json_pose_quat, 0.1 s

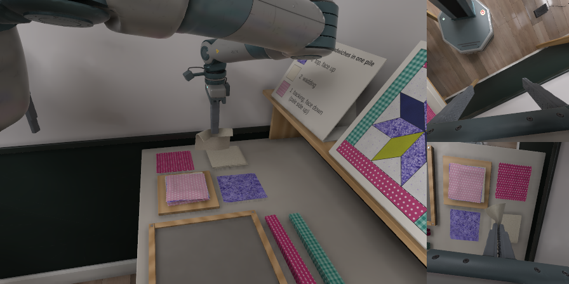R 616 -317 148, 1 -1 -100, 95 30 0, 4. L 443 277 193, 0 0 -100, 0 100 0, 128. Base. Camera -222 -438 598, 85 13 -51, 15 -99 1
{"right": {"position": [0.616, -0.317, 0.148], "rotation": [0.004, 0.591, 0.807, -0.001], "gripper": 0.004}, "left": {"position": [0.443, 0.277, 0.193], "rotation": [0.001, 0.000, -1.000, 0.000], "gripper": 0.128}, "base": [0.000, 0.000, 0.000]}

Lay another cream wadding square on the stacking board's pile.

{"right": {"position": [0.574, -0.287, 0.148], "rotation": [-0.001, 0.594, 0.804, 0.001], "gripper": 0.003}, "left": {"rotation": [0.000, 0.000, -1.000, 0.000]}}
